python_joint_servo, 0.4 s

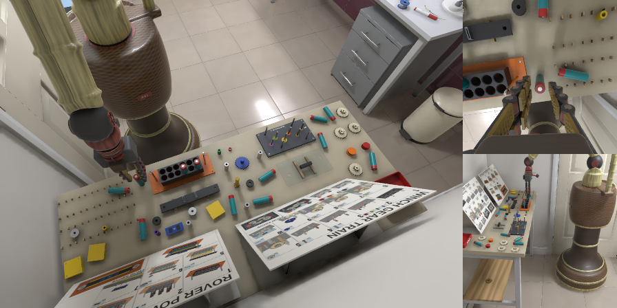R joints 18 21 36 91 0 32 0, 551 -172 72, 0 0 -100, -32 -95 0, 31. Torso joints 249. Base. Camera 963 -107 774, -38 28 -88, 57 82 2
arm.servo_j([0.319, 0.363, 0.620, 1.596, -0.004, 0.559, 0.009])
arm.gripper.move(0.031)
torso.move(0.249)
base.move(0.000, 0.000, 0.000)

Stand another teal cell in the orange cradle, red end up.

arm.servo_j([0.319, 0.366, 0.618, 1.592, -0.004, 0.562, 0.009])
arm.gripper.move(0.000)
